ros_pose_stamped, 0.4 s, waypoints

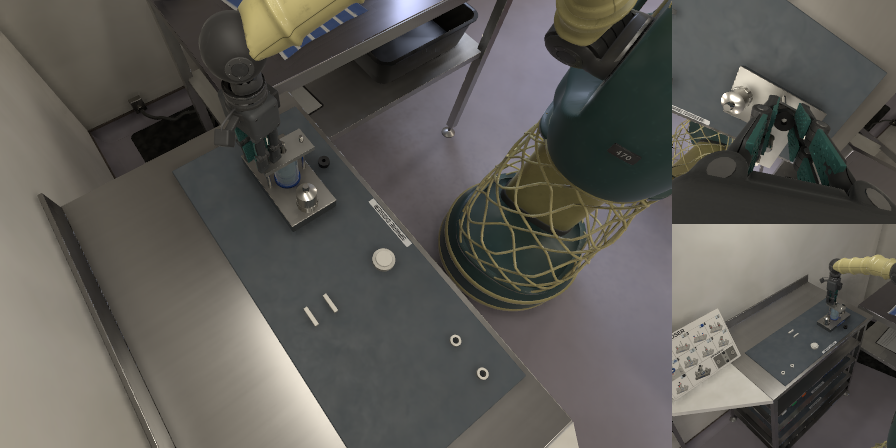R 753 -535 158, 0 0 -100, -4 -100 0, 23. Camera 995 -165 755, -34 -26 -90, -64 76 2
pose: {position: {x: 0.7530, y: -0.5352, z: 0.1584}, orientation: {x: -1.000, y: 0.018, z: -0.002, w: 0.002}}
gripper: {position: 0.0233}

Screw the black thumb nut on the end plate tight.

pose: {position: {x: 0.7526, y: -0.5349, z: 0.1589}, orientation: {x: -0.992, y: 0.126, z: 0.001, w: 0.000}}
gripper: {position: 0.0003}
